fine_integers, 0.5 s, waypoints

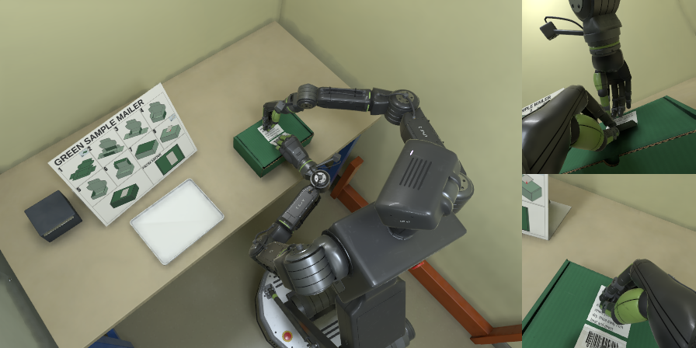R 581 2 108, -23 33 -92, 96 20 -18, 0, tips 15 41 124, 21 51 126, 4 50 125, -12 50 121, -28 90 109. L 514 -29 101, 76 0 -65, -63 -24 -74, 0, tips 15 -39 124, 17 -51 125, 6 -44 66, -10 -41 59, -22 -40 53. Base. Camera -40 476 1280, 35 -28 -89, -47 -88 8
58135,197,10807,-17684,-20903,-1396,0,1498,4113,12368,2084,5096,12575,370,4953,12453,-1234,5048,12137,-2794,9040,10885,51353,-2877,10119,-19395,15123,-8967,0,1527,-3907,12427,1673,-5051,12536,630,-4445,6636,-963,-4144,5932,-2158,-4042,5340,0,0,0

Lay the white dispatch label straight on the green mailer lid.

56996,-326,8918,-17644,-20868,-1424,0,1592,4559,12222,2094,4698,12383,371,4937,12448,-1248,5173,12154,-2771,9033,10899,51287,-2903,10149,-19387,15124,-8963,0,1595,-4467,12236,1752,-4622,12390,631,-4454,6638,-968,-4155,5923,-2136,-4044,5328,2,7,3
